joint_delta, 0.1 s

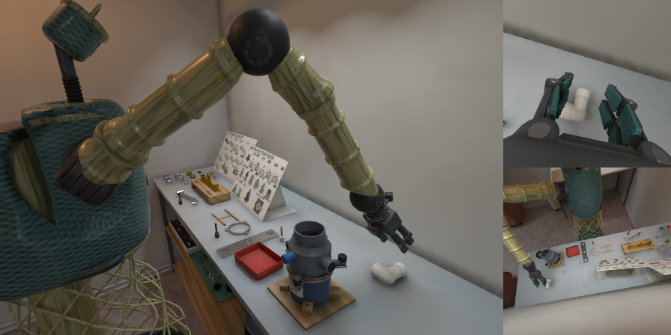R joints 132 31 -2 98 -41 5 6, 858 -483 147, 61 5 -79, 9 -100 0, 57. Torso joints 659. Base. Camera 175 -1021 667, 36 88 -32, 91 -41 -7

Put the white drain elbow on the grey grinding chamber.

R453498506478506563496500 B500500500
